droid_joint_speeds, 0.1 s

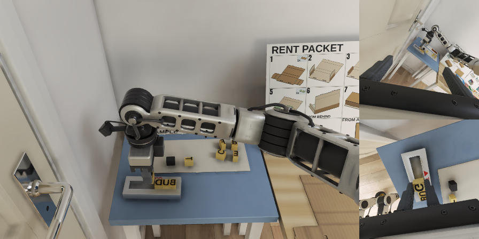R joints 32 59 -18 76 -119 100 -3, 432 -508 67, 0 1 -100, 0 -100 -1, 23. L joints 37 36 -18 119 -82 69 -4, 413 57 307, 16 -94 -29, -89 -27 37, 110. Torso joints 346. Camera 317 -49 648, 5 -75 -66, -100 -4 -4

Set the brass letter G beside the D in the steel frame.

[0.00, -0.02, -0.01, -0.02, -0.01, -0.02, 0.00, 0.84, 0.00, 0.00, 0.00, 0.00, 0.00, 0.00, 0.00, 0.00, 0.000]
